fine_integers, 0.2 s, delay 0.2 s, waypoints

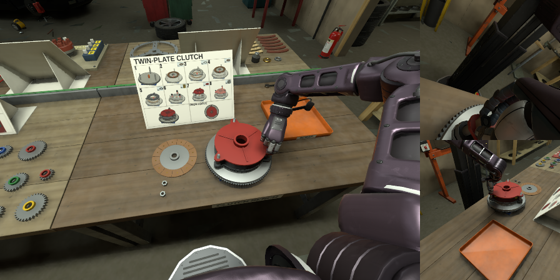R 402 -298 977, 1 1 -100, -84 54 0, 10, tips 14 28 104, 21 52 106, 4 49 104, -8 36 47, -18 35 43. Base. Head -13 52. Camera 123 -20 1448, 60 -14 -79, -23 -97 0
40171,-29755,97682,-14933,27504,102,999,1408,2792,10380,2055,5176,10551,447,4925,10358,-829,3580,4667,-1822,3532,4265,0,0,0,-2310,9069

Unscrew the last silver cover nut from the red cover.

40133,-29811,97539,-16488,26686,-70,0,1233,3889,10081,1858,4282,10253,533,4728,10306,-837,3597,4642,-1776,3438,4330,0,15,5,-2310,9070
